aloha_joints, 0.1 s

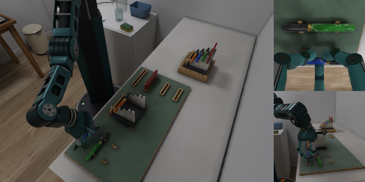R joints 18 52 40 37 -108 69, 595 -100 893, 0 0 -100, 16 -99 0, 16, tips 0 -16 150, 13 7 150, -16 9 152. Torso joints 701. Base. Camera 922 6 1526, -60 20 -77, 32 95 0
[0.313, 0.903, 0.696, 0.648, -1.891, 1.208, 0.11, 0.000, -0.016, 0.150, 0.013, 0.007, 0.150, -0.016, 0.009, 0.152, 0.701, 0.000, 0.000, 0.000]

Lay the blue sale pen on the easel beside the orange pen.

[0.313, 0.904, 0.692, 0.647, -1.888, 1.206, 0.01, 0.000, -0.013, 0.149, 0.006, 0.004, 0.147, -0.006, 0.003, 0.147, 0.725, 0.000, 0.000, 0.000]
